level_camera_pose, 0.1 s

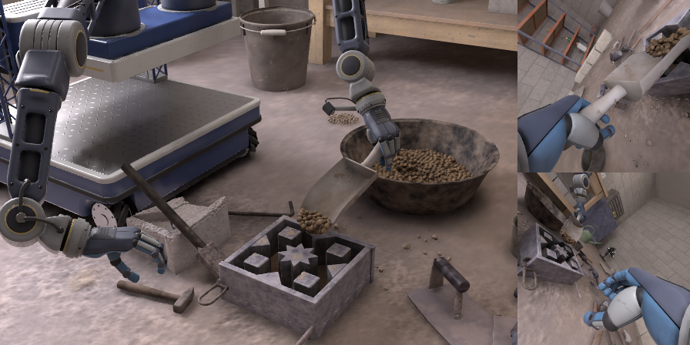R -217 632 897, 47 88 4, 88 -47 7, 40, tips 12 13 104, 18 66 105, 3 66 105, -10 67 102. L 245 623 1246, 17 98 -7, -29 12 95, 0, tips 13 -36 101, 13 -57 105, 5 -29 64, -7 -26 57. Camera 830, -2 45 89, 100 4 0
R446658474547588504588453507040t500500500i500500500m500500500r500500500 L561656561517598493471512595000t500500500i500500500m500500500r500500500

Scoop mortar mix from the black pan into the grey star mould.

L561655561516598492471512595000t502486494i503517494m500495495r499494496
